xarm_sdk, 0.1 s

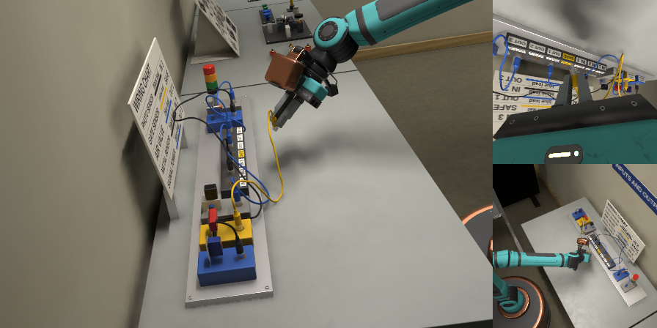R 624 -297 114, 74 2 -67, -26 93 -26, 12. Camera 1005 703 627, -24 -83 -50, -93 35 -14
arm.set_servo_cartesian([623.9, -296.6, 113.8, -158.7, 44.0, -148.9])
arm.set_gripper_position(96)

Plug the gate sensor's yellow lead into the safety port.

arm.set_servo_cartesian([634.6, -300.1, 111.5, -164.2, 51.6, -162.3])
arm.set_gripper_position(0)
